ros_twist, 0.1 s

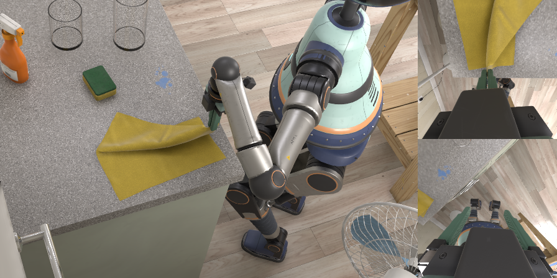R 383 -5 1156, 0 0 -100, 0 -100 0, 80. L 256 360 994, 0 0 -100, 78 -63 0, 2. Camera 61 1343 2359, 11 -56 -82, -91 -38 14

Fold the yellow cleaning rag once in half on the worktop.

right_twist: {linear: {x: 0.000, y: 0.000, z: 0.000}, angular: {x: 0.00, y: 0.00, z: 0.00}}
right_gripper: {position: 0.080}
left_twist: {linear: {x: -0.034, y: 0.030, z: -0.041}, angular: {x: 0.00, y: 0.00, z: 0.00}}
left_gripper: {position: 0.000}
